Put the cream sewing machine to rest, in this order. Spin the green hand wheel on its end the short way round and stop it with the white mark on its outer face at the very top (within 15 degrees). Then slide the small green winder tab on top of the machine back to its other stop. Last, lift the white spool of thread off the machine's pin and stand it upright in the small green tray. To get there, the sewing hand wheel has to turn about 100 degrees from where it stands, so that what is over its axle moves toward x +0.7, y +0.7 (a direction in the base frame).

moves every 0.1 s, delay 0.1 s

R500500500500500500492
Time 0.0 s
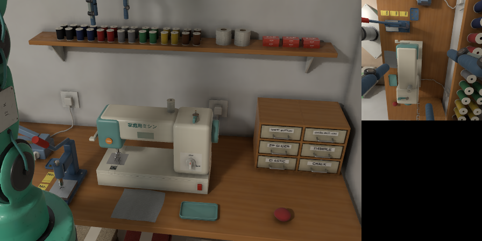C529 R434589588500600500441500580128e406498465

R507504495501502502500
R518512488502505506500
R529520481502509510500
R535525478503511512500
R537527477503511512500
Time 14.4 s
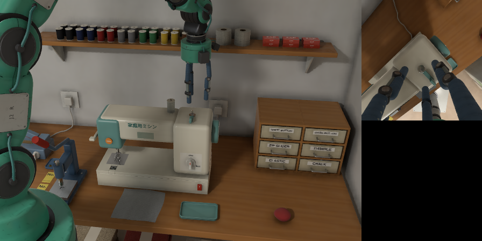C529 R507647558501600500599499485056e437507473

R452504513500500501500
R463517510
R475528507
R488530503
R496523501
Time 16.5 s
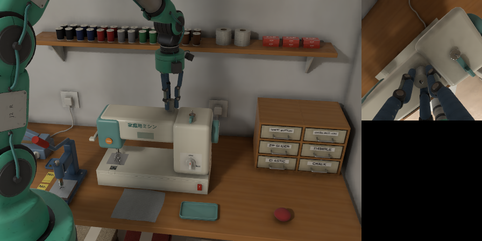C529 R490657563500600500599500485025e432507476

R500462498
R505466488
R511473475
R518491463
R520506456
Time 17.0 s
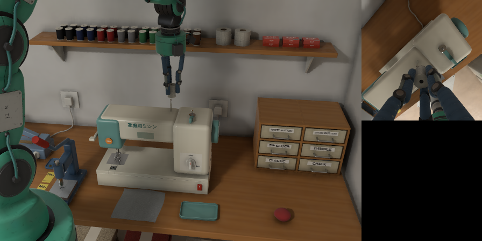C529 R493641556500600501599500485026e428502466

R522515453
R522516452
R521518450
R521520451
R520524453
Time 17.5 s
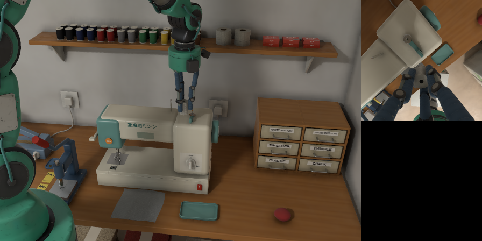C529 R504649531499600501599501485025e431501457

R519529456
R517535462
R514539468
R510546474
R508550479
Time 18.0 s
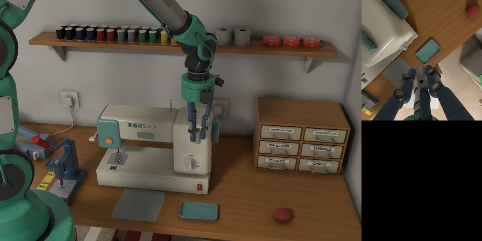C529 R512666511499600500599501485026e440505456

R506553485
R505555492
R502556499
R500556502e531526524
R499554502e530527524
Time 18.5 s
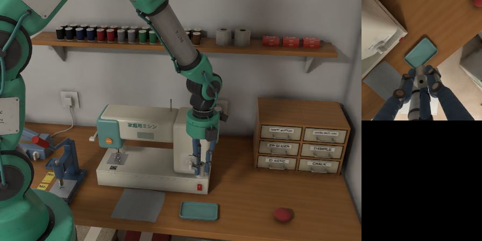C529 R514694506499600500599501485026e456517465

R499551501
R499542501
R500531501
R500517501
hold
